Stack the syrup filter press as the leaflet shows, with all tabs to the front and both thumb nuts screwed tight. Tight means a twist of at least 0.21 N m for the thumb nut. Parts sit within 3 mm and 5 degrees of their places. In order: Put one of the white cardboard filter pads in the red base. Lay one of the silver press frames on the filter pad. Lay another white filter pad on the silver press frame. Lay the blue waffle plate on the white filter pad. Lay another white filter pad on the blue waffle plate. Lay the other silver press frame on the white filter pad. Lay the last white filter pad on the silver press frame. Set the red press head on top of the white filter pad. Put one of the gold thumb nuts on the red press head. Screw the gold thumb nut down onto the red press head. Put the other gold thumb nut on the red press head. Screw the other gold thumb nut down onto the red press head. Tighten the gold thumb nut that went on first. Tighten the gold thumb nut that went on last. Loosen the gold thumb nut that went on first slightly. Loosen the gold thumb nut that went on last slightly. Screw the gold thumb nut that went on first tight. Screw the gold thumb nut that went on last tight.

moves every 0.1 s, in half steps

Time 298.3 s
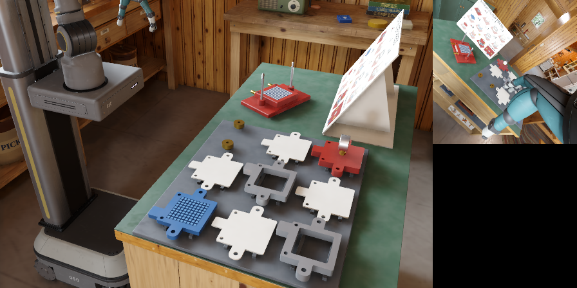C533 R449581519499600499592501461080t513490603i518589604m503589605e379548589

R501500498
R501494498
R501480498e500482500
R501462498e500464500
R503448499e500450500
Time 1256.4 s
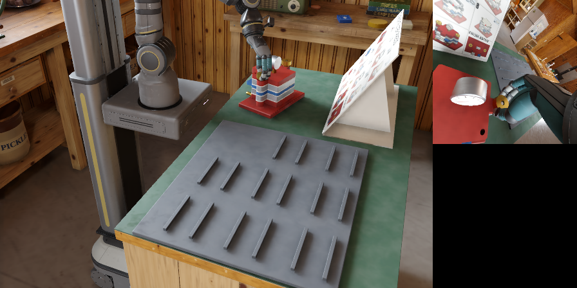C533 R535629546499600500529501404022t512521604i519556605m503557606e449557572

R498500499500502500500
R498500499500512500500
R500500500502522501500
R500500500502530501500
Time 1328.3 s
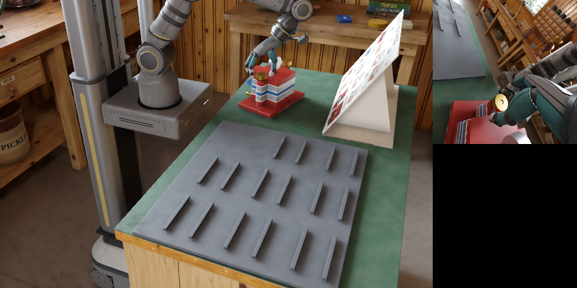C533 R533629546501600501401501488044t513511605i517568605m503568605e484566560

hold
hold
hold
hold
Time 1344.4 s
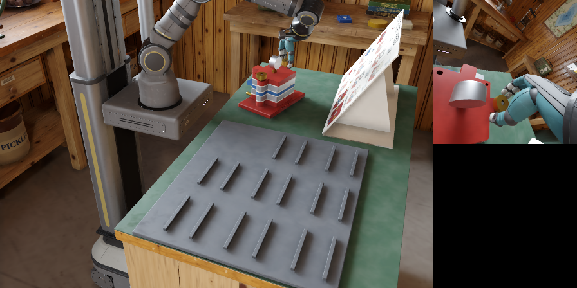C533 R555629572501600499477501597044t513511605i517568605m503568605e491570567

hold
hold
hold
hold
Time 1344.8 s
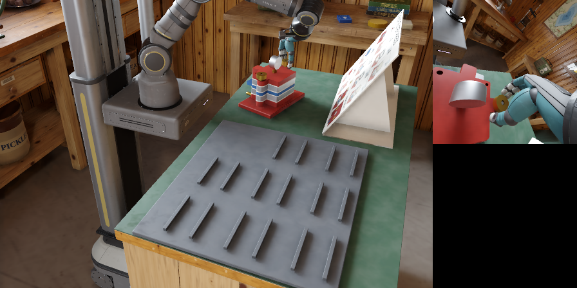C533 R555629572501600499477501597044t513511605i517568605m503568605e491570567

hold
hold
hold
hold
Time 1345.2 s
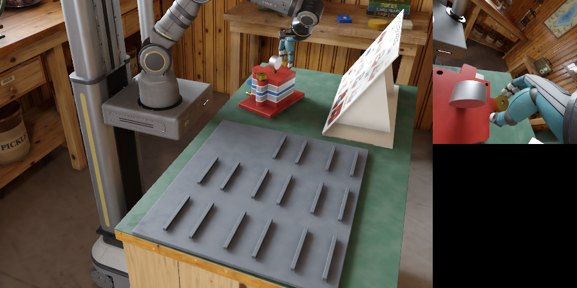C533 R555629572501600499477501597044t513511605i517568605m503568605e491570567

hold
hold
hold
hold
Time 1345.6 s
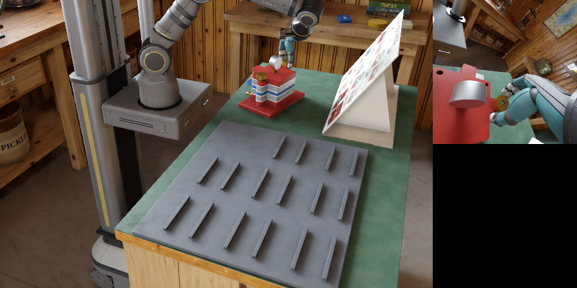C533 R555629572501600499477501597044t513511605i517568605m503568605e491570567

hold
hold
hold
hold
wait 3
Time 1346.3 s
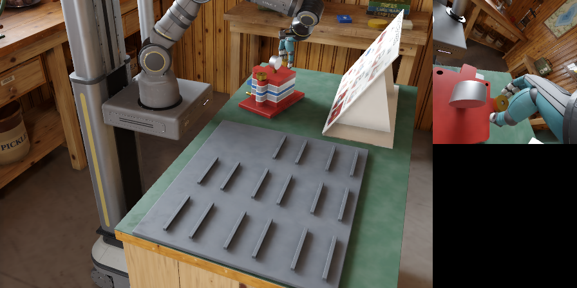C533 R555629572501600499477501597044t513511605i517568605m503568605e491570567

hold
Rt500505500i500494500m500494500
R501498498t500511500i500489500m500488500
Rt500512500i500488500m500488500
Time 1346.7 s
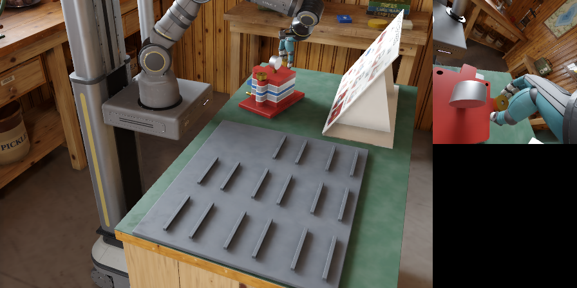C533 R555629572501600499477501597039t513513605i517565605m503565606e491570567

Rt500511500m500494500
Rt500499500i500499500m500497500
Rt501510497i500493498m500496498
Rt502521493i500485495m500492497
Rt503530489i499480493m501489496
R501498498500510500500i499481493m501490496
R501498498500530500500t501526491i499482494m501490496
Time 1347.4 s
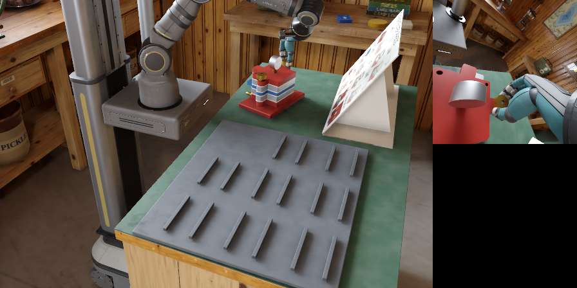C533 R555629572501600499478501598023t514521604i517557605m503557605e491570566

R501498498500536500500t501521493i500485495m500491497
R501498498500528500500t502524491i499483494m500490496
Rt504527490i499482494m500489496
Rt504529489i498481494m501488496
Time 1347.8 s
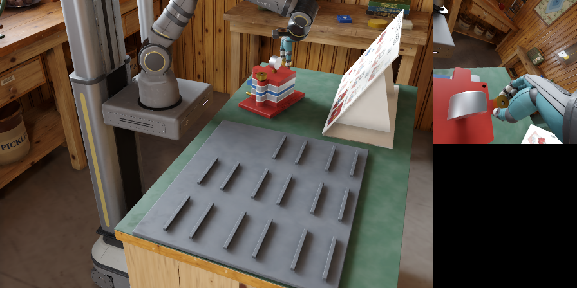C533 R555629572501600499494501600023t512521604i519556605m503557605e487568567

hold
Ri498481493
Rt505529489m500488495
hold
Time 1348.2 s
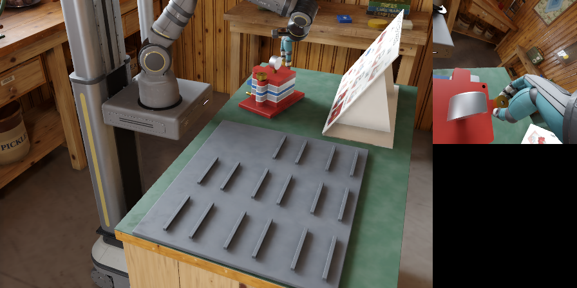C533 R555629572501600499495501600023t512521604i518556605m504557606e487568567

R501498498500502500500
R501498498500518500500
R501498498500534500500
R501498498500534500500
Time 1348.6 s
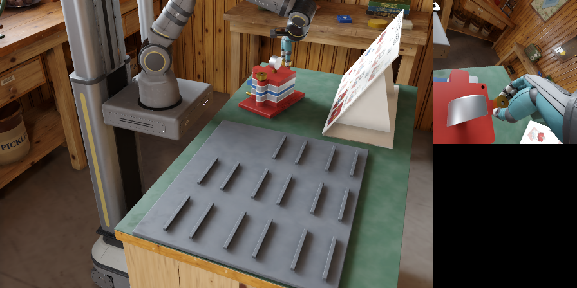C533 R555629572501600499500501600023t512521604i518556605m503557605e485567567

hold
hold
hold
hold
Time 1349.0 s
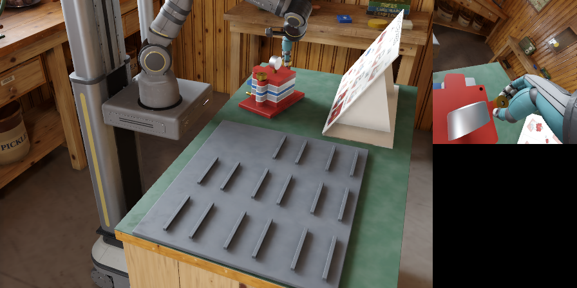C533 R555629573500600499512501599022t512521604i518556605m503557605e483565567

hold
hold
R501498498501516498500
R501498498501530498500
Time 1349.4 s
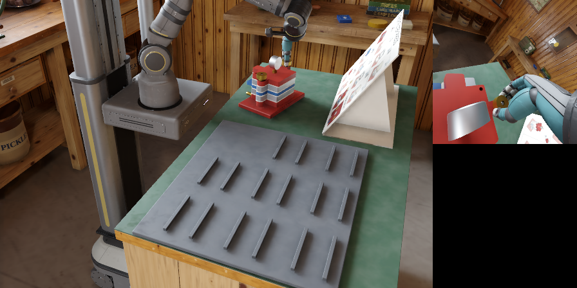C533 R555629573501600499513501599023t512521604i518556605m503556605e483565567

R499498497500528500500
R499498497500516500500t506529488
hold
hold
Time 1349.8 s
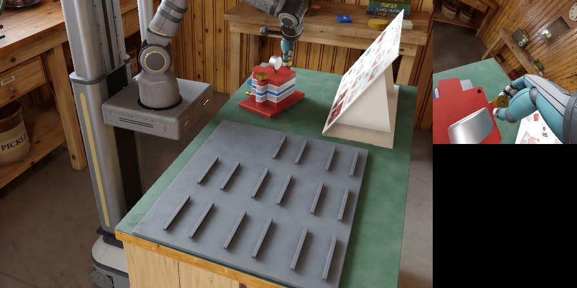C533 R555629573501600499525501597022t512521604i518556605m503557605e480564567

hold
hold
hold
R501498498500516500500
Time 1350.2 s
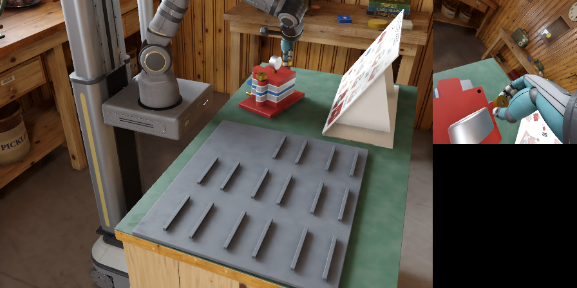C533 R555629573501600499525501597022t513521604i518556605m503557605e480564567

R501498498500530500500
R499498497500528500500
hold
R501498498500506500500
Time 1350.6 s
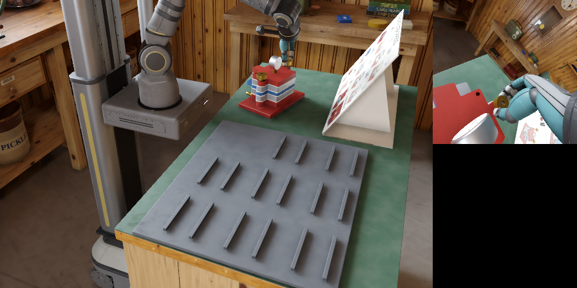C533 R555629573501600499538501593022t511522604i518556605m503557605e476562567

hold
hold
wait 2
R501498498500514500500t508528489
R501498498500526500500
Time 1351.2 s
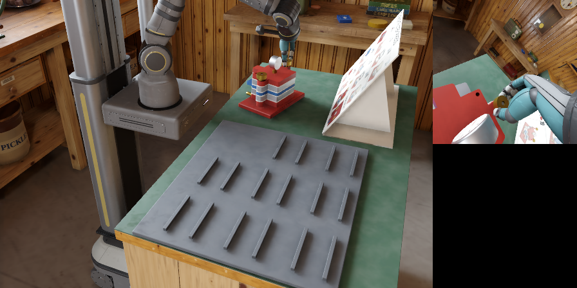C533 R555629573501600499540501592022t511522604i518556605m504557605e476562567

R501498498500526500500
hold
hold
hold
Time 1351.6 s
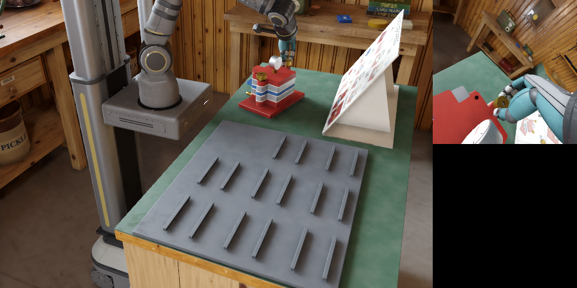C533 R555629573500600499549501587022t511522604i518555605m504557606e473561567

Rt510529488m500487495
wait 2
R504498495500516500500
R504498495500528500500
R504498495500526500500
hold
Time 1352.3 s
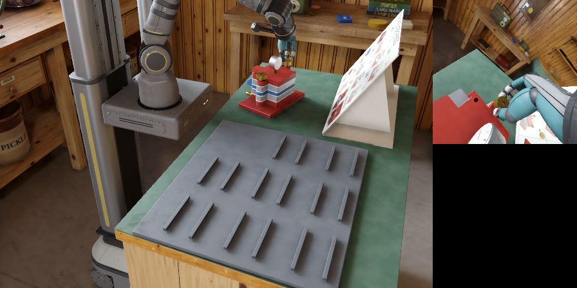C533 R555629573500600499557501582022t511521604i519554605m504558606e471560567

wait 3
Rt512529488
hold
R505498493500508500500
R505498493498518499500
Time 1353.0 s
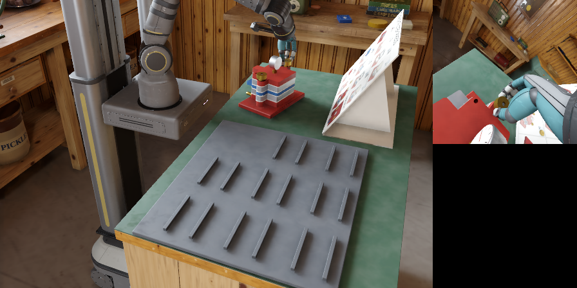C533 R555629573500600499559501580022t511521604i519554605m504558606e470560567

R505498493498526499500
hold
R505498493500514500500
hold
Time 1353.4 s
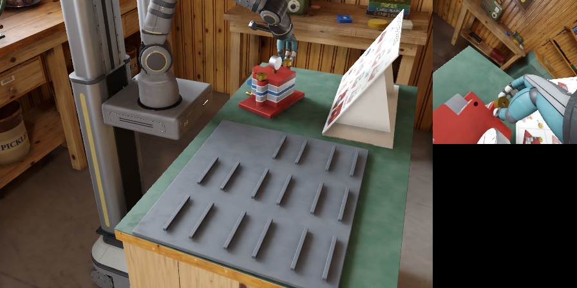C533 R555629574500600498566501575022t511521604i519553605m504558606e468560567

hold
Rt513529488i498484494m500485494
hold
hold
Rt508525489i498486494
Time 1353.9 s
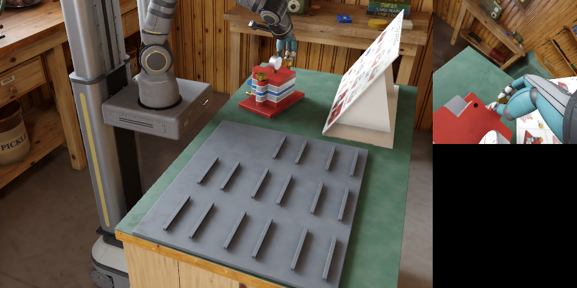C533 R555629574500600499567501574015t521527603i518552605m504557605e468560567

Rt496504499i499495498m500495498
Rt493480508i501504501m500504501
Rt492478508i501505501m500505501
Rt492477508i501505501m500505501
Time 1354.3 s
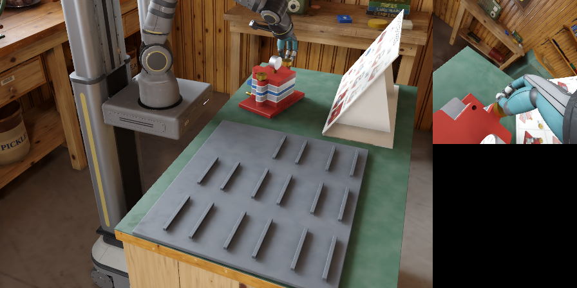C533 R555629575500600499568501574000t525542597i518552604m504557605e468559568

Rt492478507i500504501m500505501
Rt492481505i500504500m500505500
Rt490475504i500511500m500509500
Rt488476501i499514500
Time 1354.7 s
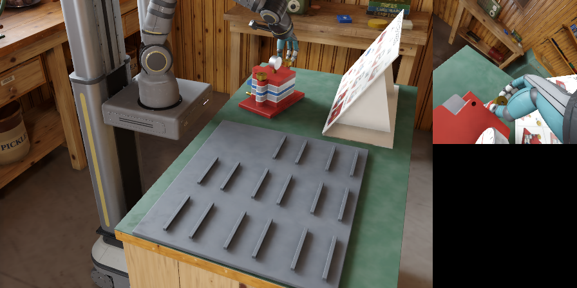C533 R555628573500600498568501573025t522522604i519557605m504562606e468559567

Rt492487500i499514500m500505500
Rt496498500i499505500
Rt499504500i500499500m499500500
Ri500497500
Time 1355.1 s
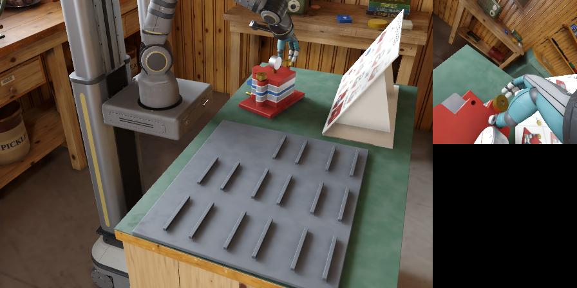C533 R555629573500600498568501573049t512507604i518570605m504568606e468559567

hold
hold
hold
hold
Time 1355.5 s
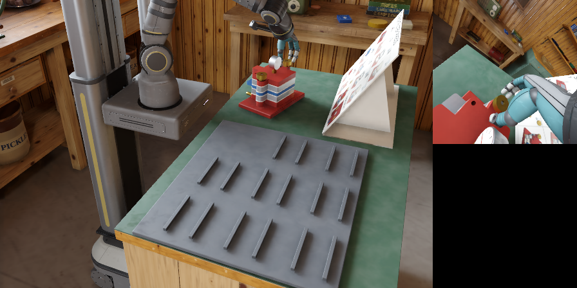C533 R555629573500600498568501573045t512510604i518568605m503568606e468559567

hold
hold
hold
hold
